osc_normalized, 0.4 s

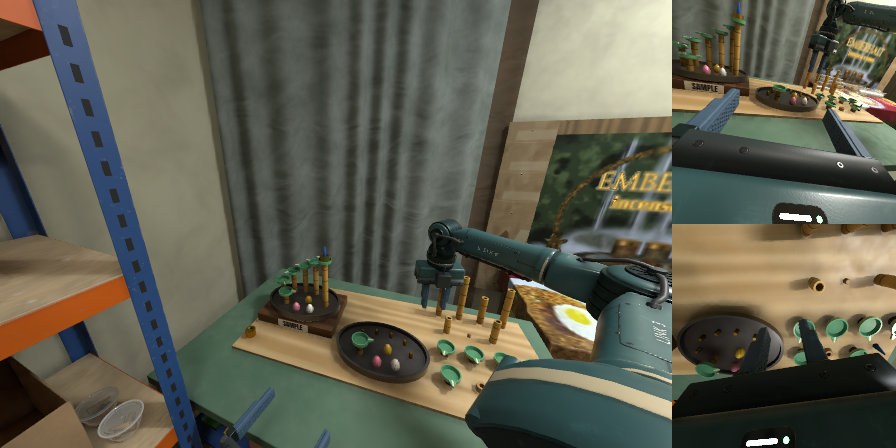R 348 -590 128, 0 0 -100, -71 -71 0, 38. L 344 -157 111, 33 -94 7, -94 -34 0, 110. Base. Head -38 18. Camera 103 -57 527, 75 -58 -31, -61 -79 0

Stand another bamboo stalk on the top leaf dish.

[-0.129, -0.336, -0.043, -0.001, 0.007, -0.415, 0.38, 0.000, 0.000, 0.000, 0.000, 0.000, 0.000, -1.00, 0.000, 0.000, 0.000, 0.000, 0.000]
